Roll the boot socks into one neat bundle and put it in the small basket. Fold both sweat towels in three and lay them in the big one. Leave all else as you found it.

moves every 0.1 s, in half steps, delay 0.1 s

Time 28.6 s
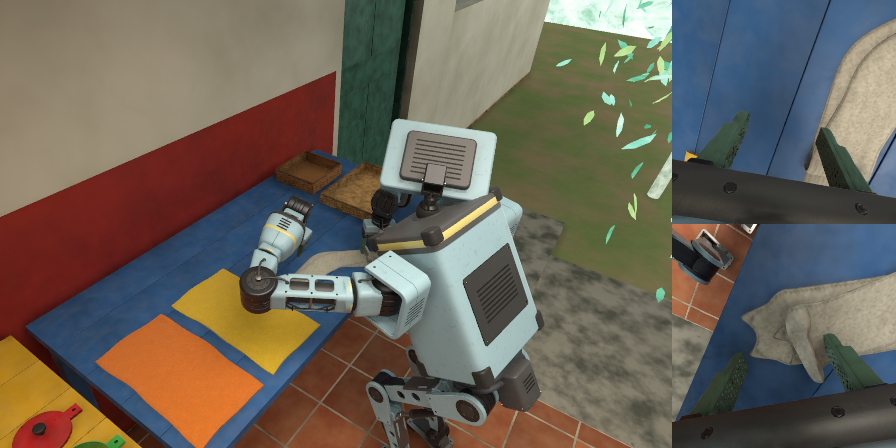C536 R546772578493600499402493484075e596718640 L469755564480590537574539445070e459717470

R486512499500500500460 L471514568516588559500
R484502498500500500473 L480510560512588564500
R485502496500500500464 L488508553510590567500e501510486
R485502496 L497508545507592570500e502506481
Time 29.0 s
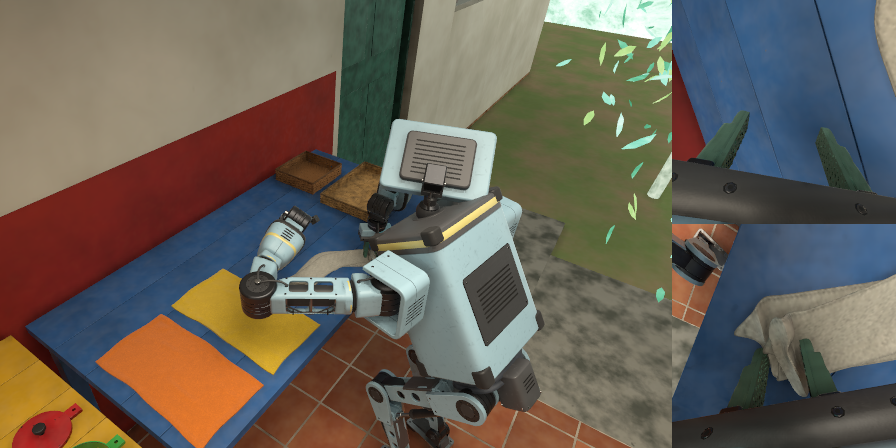C536 R542774578493600499402493484019e594719639 L464757578475575561503564423070e459721470

R485504496500500500490 L501506536506586569500e502506481
R491504498500500500495 L503506520504554545500
R497502500500500500495
hold
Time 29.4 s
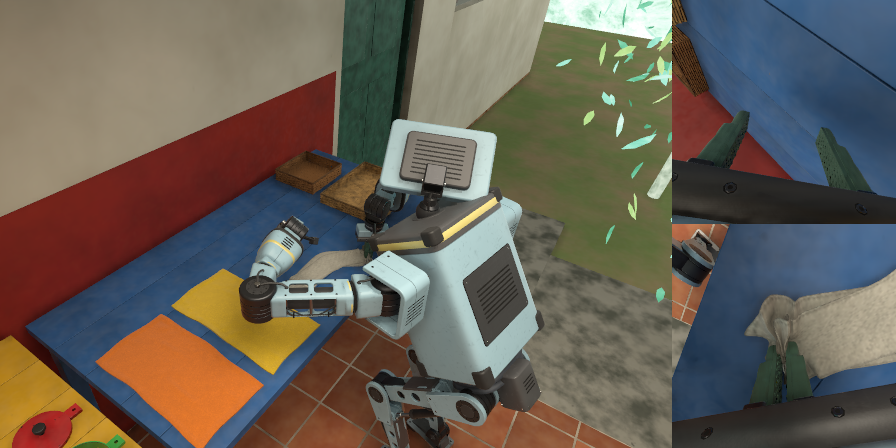C536 R541774577493600499402493484006e592720638 L465758582479565573452558434070e459722467

R500504500
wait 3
R488468509500514510500 L472468514507512540500
R478430519500530520500 L448436529513524582500
R475414524501536526500e526446509 L448418533512528601500
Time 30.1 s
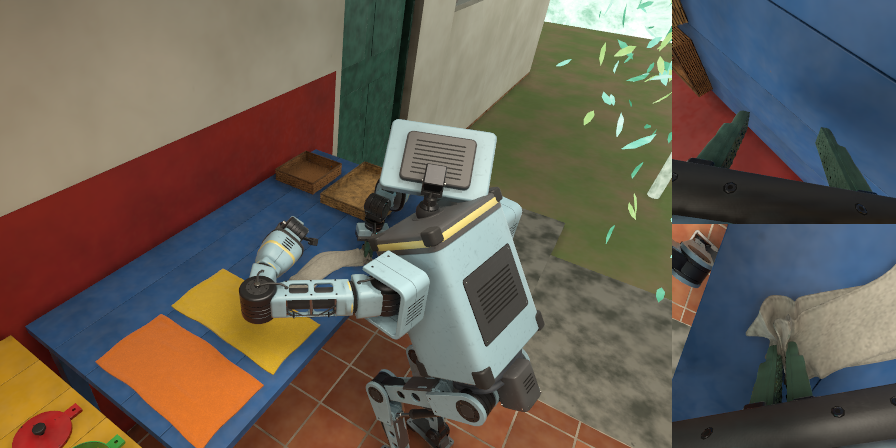C536 R539769579488599500401488491006e594716639 L461754584471557576438549439070e459722467

R475416524501534526500 L459412532511526603500
R468414526502532524500 L472408527508522603500
R463412533503530522500 L486408522507520605500
R457414538504528521500 L501408516506518606500
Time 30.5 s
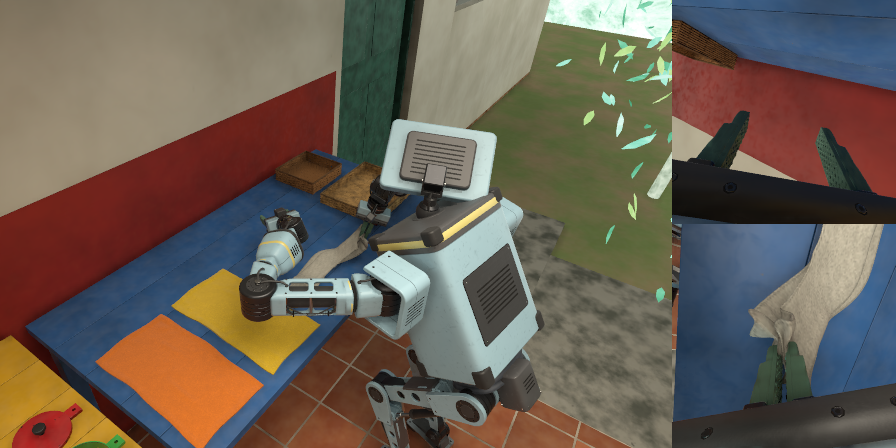C536 R533750584471596506406470515006e598706640 L453735591455522586411492455070e459721468

R452416541506524519500 L512408511506516606500e501490498
R450418540505522516500 L530412510504514605500
R451418539507522518500 L547418507504512608500
R453420540507522518500 L562430507504510608500
